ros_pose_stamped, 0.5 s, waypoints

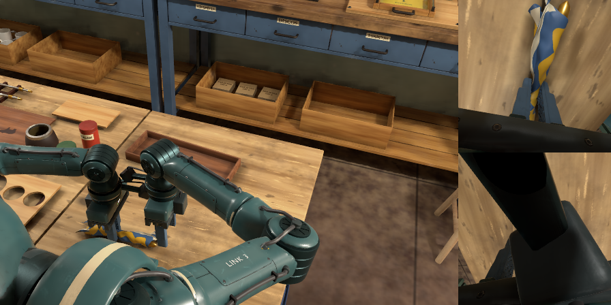R 432 -99 56, 1 0 -100, 99 13 1, 50. L 417 28 16, 0 0 -100, -99 -13 0, 11. Base. Camera -148 -415 816, 74 23 -63, 33 -94 4
right_pose: {position: {x: 0.4323, y: -0.0993, z: 0.0563}, orientation: {x: 0.659, y: 0.752, z: 0.000, w: 0.003}}
right_gripper: {position: 0.0502}
left_pose: {position: {x: 0.4170, y: 0.0277, z: 0.0156}, orientation: {x: 0.750, y: -0.661, z: 0.003, w: 0.001}}
left_gripper: {position: 0.0114}
base: {forward: 0.0000, left: 0.0000, turn_left: 0.000}

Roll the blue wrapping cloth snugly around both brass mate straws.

right_pose: {position: {x: 0.4324, y: -0.0993, z: 0.0563}, orientation: {x: 0.659, y: 0.752, z: 0.000, w: 0.003}}
left_pose: {position: {x: 0.4169, y: 0.0278, z: 0.0154}, orientation: {x: 0.751, y: -0.661, z: 0.003, w: 0.000}}
left_gripper: {position: 0.0084}
base: {forward: 0.0000, left: 0.0001, turn_left: 0.000}
